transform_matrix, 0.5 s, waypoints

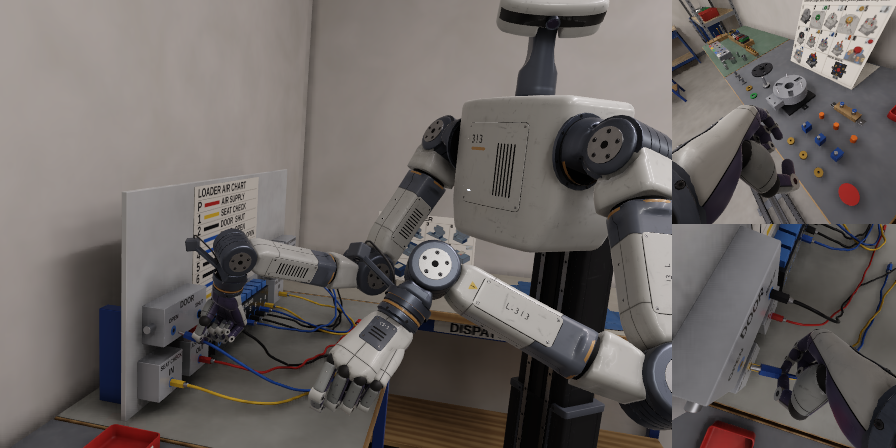R 611 -247 140, 52 10 -85, -59 -68 -44, 0, tips 17 37 107, 19 52 108, 6 45 63, -10 43 55, -22 42 50. L 524 197 228, 20 -29 -93, -82 -57 0, 18, tips 17 -24 106, 17 -70 107, 6 -44 74, -10 -40 66, -22 -39 60. Base. Camera 804 788 574, -41 -90 -16, -91 41 7
right matrix: 0.620 -0.590 0.518 0.611 -0.727 -0.680 0.096 -0.247 0.295 -0.436 -0.850 0.140; gripper: 0.000; thumb: 0.017 0.037 0.107; index: 0.019 0.052 0.108; middle: 0.006 0.045 0.063; ring: -0.010 0.043 0.055; little: -0.022 0.042 0.050
left matrix: 0.534 -0.821 0.204 0.524 -0.767 -0.571 -0.293 0.197 0.357 0.000 -0.934 0.228; gripper: 0.018; thumb: 0.017 -0.024 0.106; index: 0.017 -0.070 0.107; middle: 0.006 -0.044 0.074; ring: -0.010 -0.040 0.066; little: -0.022 -0.039 0.060
base: 0.000 0.000 0.000

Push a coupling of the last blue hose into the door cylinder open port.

right matrix: 0.619 -0.590 0.518 0.621 -0.727 -0.679 0.096 -0.255 0.296 -0.436 -0.850 0.144; thumb: 0.019 0.047 0.101; index: 0.021 0.043 0.103; ring: -0.010 0.043 0.056; little: -0.021 0.041 0.051
left gripper: 0.019; thumb: 0.017 -0.023 0.106; ring: -0.010 -0.040 0.065
